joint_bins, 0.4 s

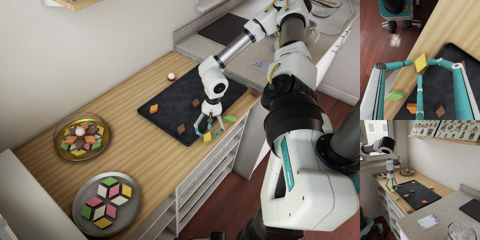R joints 35 109 -73 129 -102 51 -120, 204 -424 34, 0 1 -100, 84 -54 0, 48, tips 0 -30 200, 27 15 199, -26 15 199. Torso joints 440. Base. Camera 243 302 915, 8 -66 -74, -99 -12 0

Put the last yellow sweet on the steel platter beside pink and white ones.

127 124 127 127 124 128 131 70 128 128 128 128 128 128 128 128 128 128 128 128 128
